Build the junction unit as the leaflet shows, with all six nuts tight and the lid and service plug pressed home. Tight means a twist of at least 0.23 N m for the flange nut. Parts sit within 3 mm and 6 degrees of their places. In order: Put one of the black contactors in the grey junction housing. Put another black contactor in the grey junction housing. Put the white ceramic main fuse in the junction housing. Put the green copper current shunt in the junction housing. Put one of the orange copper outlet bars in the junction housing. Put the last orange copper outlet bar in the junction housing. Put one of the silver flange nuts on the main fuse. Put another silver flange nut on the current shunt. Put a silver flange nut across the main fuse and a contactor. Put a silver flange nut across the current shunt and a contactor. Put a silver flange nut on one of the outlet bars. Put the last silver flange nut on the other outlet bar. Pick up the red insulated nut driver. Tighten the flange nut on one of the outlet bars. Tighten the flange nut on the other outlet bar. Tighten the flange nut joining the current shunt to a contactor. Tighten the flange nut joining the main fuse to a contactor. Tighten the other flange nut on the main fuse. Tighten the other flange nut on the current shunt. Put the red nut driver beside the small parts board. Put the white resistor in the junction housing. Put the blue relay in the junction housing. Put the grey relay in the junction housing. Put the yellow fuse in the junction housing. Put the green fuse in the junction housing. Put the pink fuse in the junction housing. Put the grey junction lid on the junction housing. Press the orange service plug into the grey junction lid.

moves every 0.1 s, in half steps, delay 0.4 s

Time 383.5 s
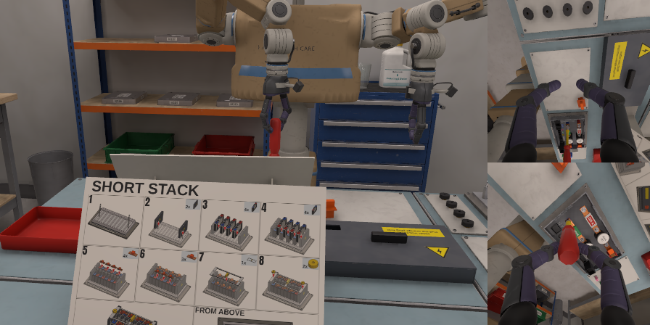C519 R521575557500600500428500431023t500480645i500519645e478475576 L614576538500600500486500401024t500520646i500480646e655489567

R497502503500558500500t500522491i500469485
R499502504498596499500t500520491i500470486
R499502504500614500500t500519492i500471487
R497500503500618500500i500472488e498520490
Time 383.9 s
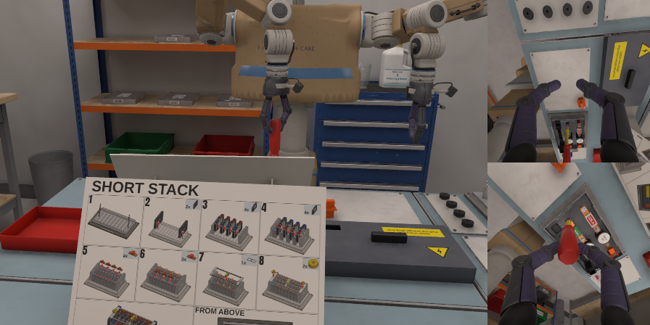C519 R521576557500600500424500436023t500480645i500519645e477476576 L614576538500600500486500401024t500520646i500480646e655489567

R497498503499618502500t500519493i500473488
R499498504500618500500t500518493
R499498504500618500500
R499500502500620500500i500474489
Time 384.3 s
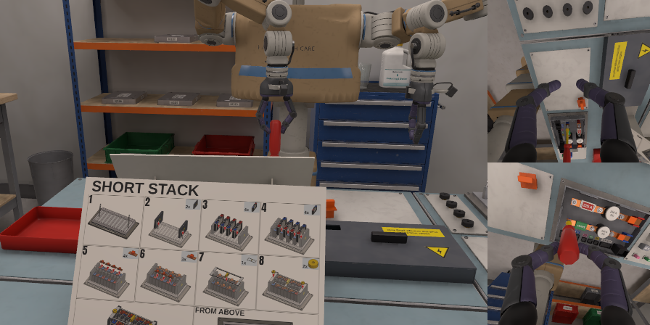C519 R521576557500600500400500510023t500480645i500519645e475480574 L614576538500600500486500401024t500520646i500480646e655489567

R499498502500620500500t500517493i500475489
R499498504500618500500i500475490e504506498
R499500504500620500500
R497498503500620500500e506502499
